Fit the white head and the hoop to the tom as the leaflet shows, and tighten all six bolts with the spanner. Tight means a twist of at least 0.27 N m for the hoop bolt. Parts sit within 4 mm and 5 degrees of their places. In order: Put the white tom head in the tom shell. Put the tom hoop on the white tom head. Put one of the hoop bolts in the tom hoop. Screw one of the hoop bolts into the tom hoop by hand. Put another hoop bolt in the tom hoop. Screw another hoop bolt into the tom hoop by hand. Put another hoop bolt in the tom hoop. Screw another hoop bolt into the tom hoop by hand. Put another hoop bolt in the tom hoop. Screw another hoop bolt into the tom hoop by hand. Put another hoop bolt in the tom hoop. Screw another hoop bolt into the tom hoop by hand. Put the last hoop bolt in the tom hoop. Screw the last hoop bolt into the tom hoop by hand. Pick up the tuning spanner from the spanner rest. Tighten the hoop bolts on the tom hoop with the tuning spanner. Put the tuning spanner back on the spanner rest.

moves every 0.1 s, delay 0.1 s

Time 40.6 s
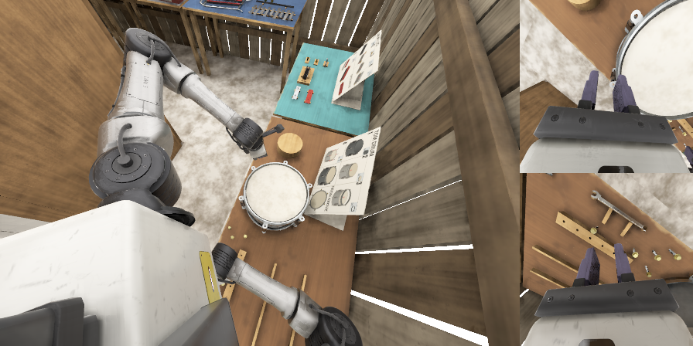C564 R464684239482596480459512590026e544639208 L498657349525594525530517406026e421574367 E570564

B487487572
B487489565
B488491558
B490492550
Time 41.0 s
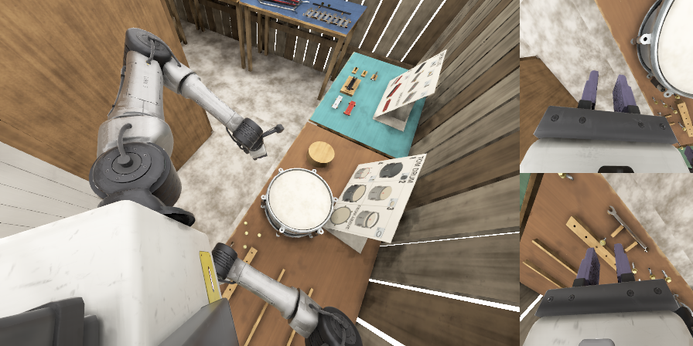C564 R463683244482596480459512591026e542638212 L497655353525594525529517406026e421573372 E570564

B492494540
B494497529
B497498517
hold
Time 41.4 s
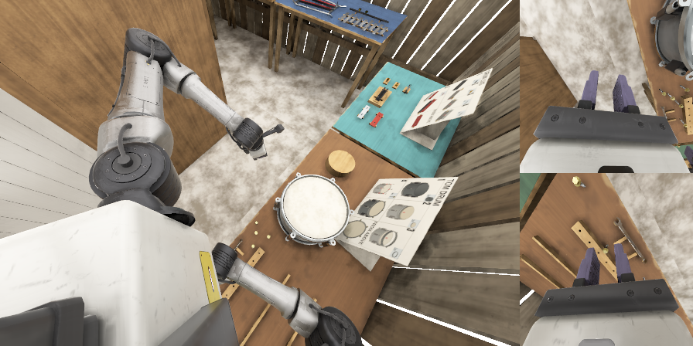C564 R463686240482596480461512591026e542641207 L499658349525594525527517405026e423576369 E570564

hold
hold
hold
R495503495503500499500
